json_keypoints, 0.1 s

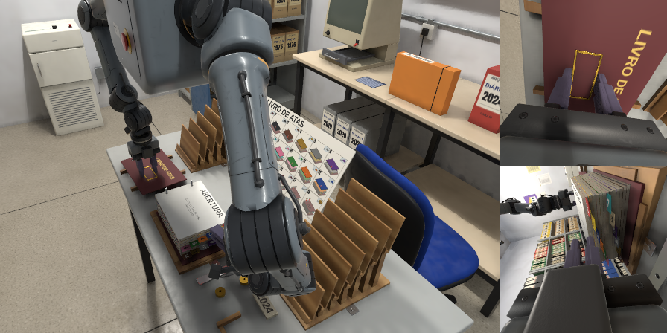R 24 -162 99, -14 98 -13, 0 -13 -99, 11. L -34 304 30, 0 0 -100, 100 7 0, 36. Base. Camera -231 -797 773, 40 72 -57, 88 -48 0
{"right": {"points": [40.7, -279.4, 115.0, 24.0, -159.6, 114.1, 24.0, -163.7, 83.8]}, "left": {"points": [-34.0, 303.8, 149.9, -6.0, 305.9, 29.9, -62.1, 301.8, 29.9]}, "base": [0.0, 0.0, 0.000]}

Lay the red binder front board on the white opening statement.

{"right": {"points": [40.7, -279.4, 116.9, 24.0, -159.6, 116.1, 24.0, -163.7, 85.8]}, "left": {"points": [-34.0, 303.8, 150.9, -10.7, 305.6, 30.9, -57.3, 302.1, 30.9]}, "base": [0.0, 0.1, 0.000]}
